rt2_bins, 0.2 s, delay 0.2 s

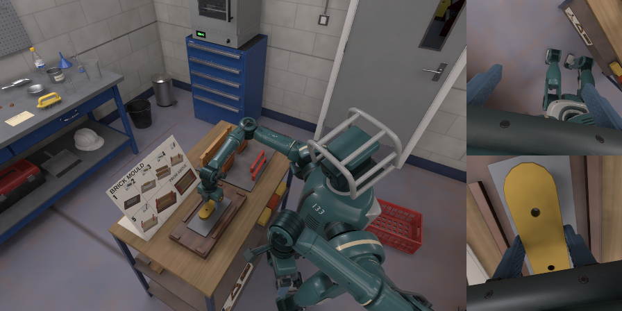R 490 -193 91, -1 0 -100, -80 59 0, 52. L 322 267 403, 0 0 -100, 0 -100 0, 110. Base. Camera 474 570 1135, -8 -72 -69, -99 11 0

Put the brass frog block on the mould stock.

0 128 128 128 128 128 128 158 128 128 128 128 128 128 0 128 128 128
